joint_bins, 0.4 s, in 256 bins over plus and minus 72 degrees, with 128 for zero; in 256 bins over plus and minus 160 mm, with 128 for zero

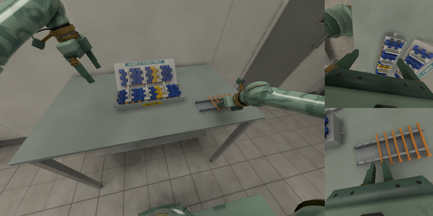R joints 83 82 -90 113 72 -56 59, 515 -423 923, 58 0 -81, 0 -100 0, 19. L joints 105 22 -70 53 141 -133 -7, 617 175 1129, 0 -21 -98, 100 0 1, 110. Torso joints 305. Base. Head -11 46. Camera 158 -17 1342, 68 -14 -72, -20 -98 0

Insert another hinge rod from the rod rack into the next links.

126 129 127 126 127 132 125 45 128 128 128 128 128 128 128 255 128 128 128 128 128 128
